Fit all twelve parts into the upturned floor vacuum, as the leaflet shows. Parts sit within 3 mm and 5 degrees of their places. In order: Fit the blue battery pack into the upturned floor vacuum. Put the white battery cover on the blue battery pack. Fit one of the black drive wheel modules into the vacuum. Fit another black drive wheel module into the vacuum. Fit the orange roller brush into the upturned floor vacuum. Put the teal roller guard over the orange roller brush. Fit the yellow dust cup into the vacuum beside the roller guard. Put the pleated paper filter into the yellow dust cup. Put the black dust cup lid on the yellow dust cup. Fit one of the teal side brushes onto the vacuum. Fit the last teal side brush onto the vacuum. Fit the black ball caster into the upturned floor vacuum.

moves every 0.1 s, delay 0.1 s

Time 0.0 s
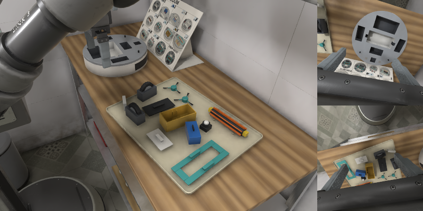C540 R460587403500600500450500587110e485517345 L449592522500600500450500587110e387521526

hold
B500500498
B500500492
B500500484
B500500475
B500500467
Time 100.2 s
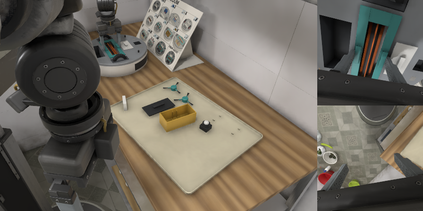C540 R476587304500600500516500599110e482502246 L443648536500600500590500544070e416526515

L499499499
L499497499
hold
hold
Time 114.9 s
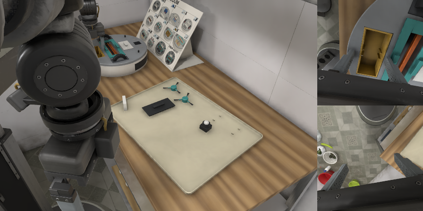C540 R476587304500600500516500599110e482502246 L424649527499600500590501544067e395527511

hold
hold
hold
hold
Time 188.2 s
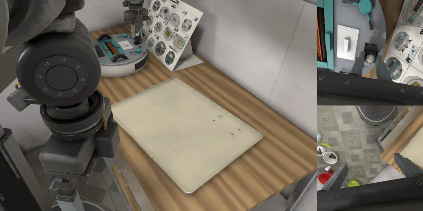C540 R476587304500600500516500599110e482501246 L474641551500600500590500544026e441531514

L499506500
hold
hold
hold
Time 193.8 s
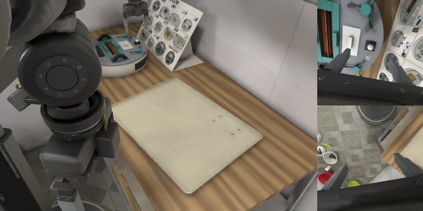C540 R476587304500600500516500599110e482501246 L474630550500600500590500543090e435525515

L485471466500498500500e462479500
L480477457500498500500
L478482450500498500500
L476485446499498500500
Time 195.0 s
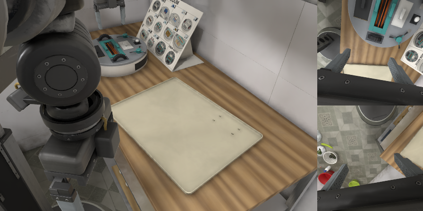C540 R476587304500600500516500599110e482501246 L452607502501600501587499549090e400506510

L496497489499499500500
L498499494
hold
hold
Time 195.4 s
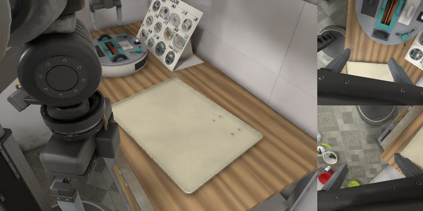C540 R476587304500600500516500599110e482501246 L450605497500600500587500550090e398505509

hold
L500500500
hold
hold
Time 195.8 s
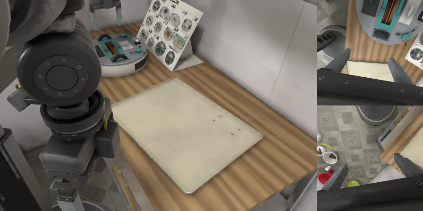C540 R476587304500600500516500599110e482501246 L449606497500600500587500550090e398505509

hold
hold
hold
hold
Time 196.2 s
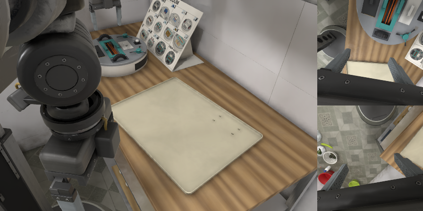C540 R476587304500600500516500599110e482501246 L449606497500600500587500550090e398505509

done
